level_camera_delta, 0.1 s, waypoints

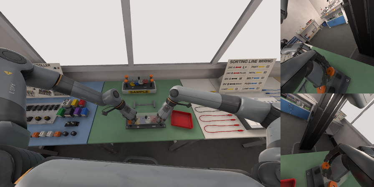R 153 605 253, 0 100 -1, -71 -1 -71, 18, tips 16 29 123, 25 65 125, 6 63 124, -14 43 56. L -69 604 251, 0 100 3, -91 -1 42, 8, tips 11 -35 122, 25 -67 125, 6 -52 121, -14 -42 56. Base. Camera 1505, 0 78 62, 100 0 0

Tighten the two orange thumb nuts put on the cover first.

R500500499500500500486t504529488i499483494m500486493r500500500 L498500493499531501492t510473489i498527490m500502499r500500500 B500500500
